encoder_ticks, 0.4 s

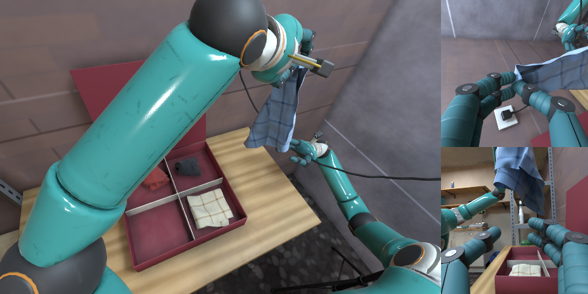R joints 45 40 19 92 147 -83 23, 485 -244 945, 1 91 41, 100 -1 0, 36, tips 0 -27 146, 12 26 147, -12 26 147. L joints 146 47 -50 83 105 -64 11, 494 -131 1266, 28 -85 -43, -14 41 -90, 0, tips 0 6 143, 12 -6 145, -12 -5 145. Torso joints 309. Base. Camera 252 191 1447, 53 -39 -75, -51 -85 8
2557,2505,2269,3092,3716,1104,2308,36,0,-27,146,12,26,147,-12,26,147,3703,2587,1480,2989,3246,1321,2169,0,0,6,143,12,-6,145,-12,-5,145,309,0,0,2048

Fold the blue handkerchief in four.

2556,2505,2270,3092,3716,1105,2308,36,0,-28,146,12,26,147,-12,25,147,3704,2587,1479,2989,3246,1322,2170,0,0,2,141,12,-1,143,-12,-2,143,309,0,0,2048
